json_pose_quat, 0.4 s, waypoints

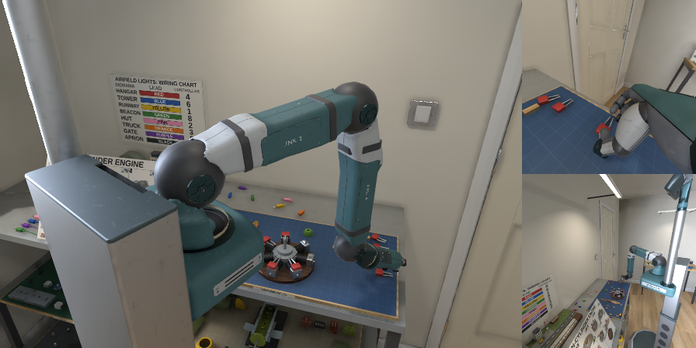R 587 -147 44, 46 30 -84, 58 -81 2, 21, tips 17 22 106, 17 72 107, 7 44 74. Base. Camera -278 -458 794, 66 59 -47, 66 -75 -1
{"arm": {"position": [0.587, -0.147, 0.044], "rotation": [0.076, -0.912, -0.295, -0.275], "gripper": 0.021, "thumb": [0.017, 0.022, 0.106], "index": [0.017, 0.072, 0.107], "middle": [0.007, 0.044, 0.074]}, "base": [0.000, 0.000, 0.000]}

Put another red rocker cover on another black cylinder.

{"arm": {"position": [0.592, -0.141, 0.012], "rotation": [0.078, -0.910, -0.300, -0.275]}}
